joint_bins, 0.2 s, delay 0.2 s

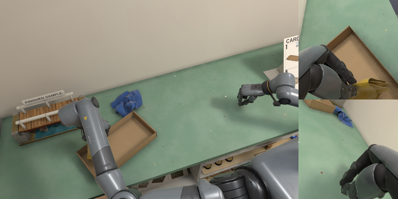R joints 1 64 -15 139 58 -54 6, 471 -172 84, 12 12 -99, 70 69 17, 0, tips 15 41 123, 24 50 125, 6 45 63, -14 43 56. L joints 28 76 -7 82 96 -100 -65, 511 517 164, -8 26 -96, -29 92 27, 0, tips 17 -38 124, 24 -53 125, 6 -50 125, -13 -48 121. Torso joints 655. Camera -50 464 1027, 60 -19 -77, -38 -92 -7

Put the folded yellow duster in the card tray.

128 128 128 128 128 128 128 0 128 128 128 128 128 128 128 128 128 128 128 128 129 126 119 133 117 130 133 0 128 128 128 128 128 128 128 128 128 128 128 128 128
